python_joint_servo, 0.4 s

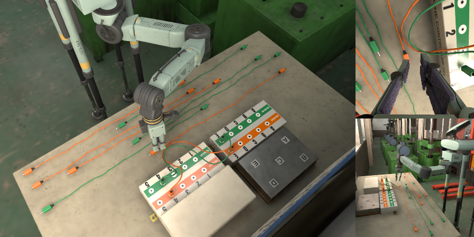R joints -38 96 76 106 -93 -97 38, 719 -128 97, 13 -3 -99, 95 -27 14, 21. Torso joints 620. Base. Camera 1114 -344 1009, -41 32 -86, 60 80 1
arm.servo_j([-0.671, 1.671, 1.331, 1.844, -1.622, -1.694, 0.669])
arm.gripper.move(0.021)
torso.move(0.620)
base.move(0.000, 0.000, 0.000)

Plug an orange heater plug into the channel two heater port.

arm.servo_j([-0.689, 1.627, 1.322, 1.816, -1.703, -1.694, 0.452])
torso.move(0.621)
